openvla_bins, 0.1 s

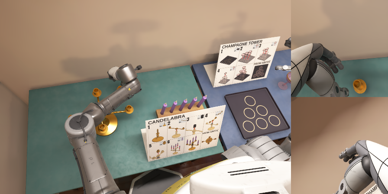R 556 -170 763, -87 -41 27, 46 -88 14, 104, tips 9 -10 133, 25 112 135, 7 113 135, -11 113 131. L -157 -97 1125, -2 46 89, 72 63 -31, 45, tips 14 -20 134, 26 -81 136, 7 -82 135, -11 -44 72. Base. Camera 1123, 7 -45 -89

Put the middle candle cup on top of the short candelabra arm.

128 128 128 128 128 128 255 128 128 128 128 128 128 128 128 128 128 128 128 128 131 136 129 121 117 111 128 128 128 128 128 128 128 128 128 128 128 128 128 128 128
